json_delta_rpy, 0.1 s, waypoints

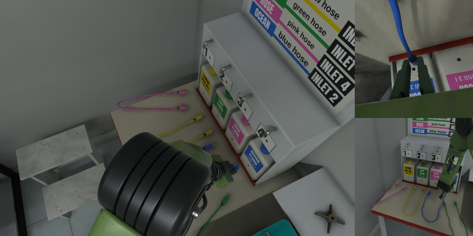R 917 -232 50, 51 -47 -72, 68 73 0, 16. Base. Camera 558 -154 1015, 44 19 -88, 39 -92 -1

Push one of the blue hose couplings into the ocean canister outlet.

{"arm": {"position": {"x": 1.2, "y": -16.0, "z": 8.4}, "rotation": {"roll": 0.8, "pitch": 0.8, "yaw": 0.0}, "grip": 0.00}, "base": {"forward": 0.1, "left": 0.1, "turn_left": 0.0}}
